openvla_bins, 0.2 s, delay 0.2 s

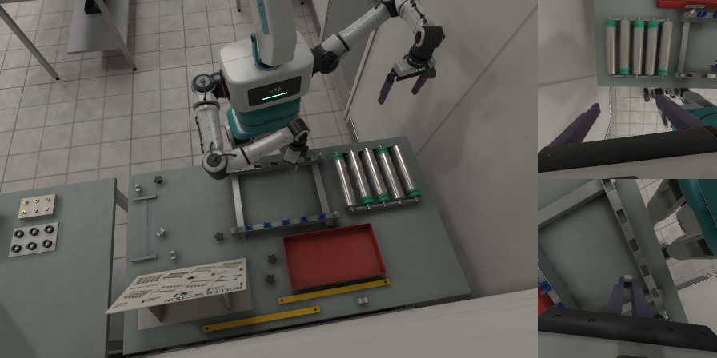R 102 -55 1320, 0 44 90, 41 -82 40, 15. L 478 -309 1178, 1 43 90, -95 29 -13, 128. Base. Camera 2127, -1 -43 -90

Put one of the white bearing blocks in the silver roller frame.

145 118 142 127 110 92 0 128 128 128 128 128 128 255 128 128 128
